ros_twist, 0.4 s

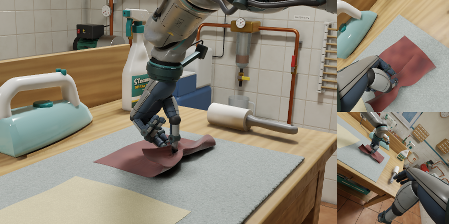R 433 0 1119, 0 0 -100, 88 48 0, 93, tips 15 -10 122, 21 103 119, 4 105 123, -13 105 119, -28 101 98. L 609 346 912, -41 -25 -88, -74 -48 48, 0, tips 17 -46 121, 24 -59 122, 5 -50 124, -8 -28 64, -17 -31 56. Camera -117 665 1197, 89 -38 -26, -39 -92 2

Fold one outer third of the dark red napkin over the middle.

right_twist: {linear: {x: 0.000, y: 0.000, z: 0.000}, angular: {x: 0.00, y: 0.00, z: 0.00}}
right_gripper: {position: 0.093}
right_thumb: {thumb_x: 0.000, thumb_y: 0.000, thumb_z: 0.000}
right_index: {index_x: 0.000, index_y: 0.000, index_z: 0.000}
right_middle: {middle_x: 0.000, middle_y: 0.000, middle_z: 0.000}
right_ring: {ring_x: 0.000, ring_y: 0.000, ring_z: 0.000}
right_little: {little_x: 0.000, little_y: 0.000, little_z: 0.000}
left_twist: {linear: {x: 0.002, y: 0.002, z: -0.006}, angular: {x: -0.01, y: 0.01, z: 0.00}}
left_gripper: {position: 0.000}
left_thumb: {thumb_x: 0.000, thumb_y: 0.000, thumb_z: 0.000}
left_index: {index_x: 0.000, index_y: 0.000, index_z: 0.000}
left_middle: {middle_x: 0.000, middle_y: 0.000, middle_z: 0.000}
left_ring: {ring_x: 0.000, ring_y: 0.000, ring_z: 0.000}
left_little: {little_x: 0.000, little_y: 0.000, little_z: 0.000}
